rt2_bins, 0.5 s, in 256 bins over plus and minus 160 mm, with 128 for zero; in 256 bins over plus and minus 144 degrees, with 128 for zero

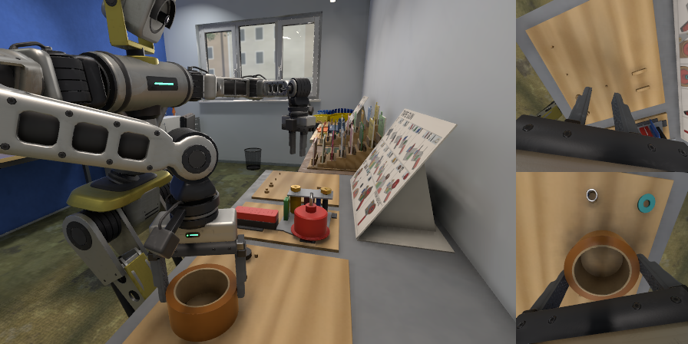R 360 -304 41, 0 0 -100, -94 -35 0, 103. L 404 291 121, 0 1 -100, 85 -53 0, 33. Base. Camera 542 -583 323, -29 91 -30, 95 30 -2

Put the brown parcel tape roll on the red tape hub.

0 138 153 162 128 128 128 39 128 128 128 128 128 128 178 128 128 128
